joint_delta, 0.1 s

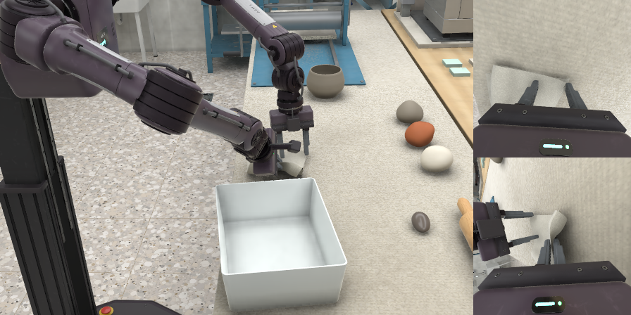R joints 73 27 -115 89 -10 -7 -31, 507 67 37, 29 66 -69, 0 -72 -69, 6. L joints 83 29 -113 75 -57 0 54, 552 168 19, 8 -6 -100, 99 12 7, 55. Torso joints 836. Camera 516 -1153 721, -8 88 -48, 100 7 -5

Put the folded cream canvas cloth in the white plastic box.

R496501498496503503496495 L499500499500501499499501
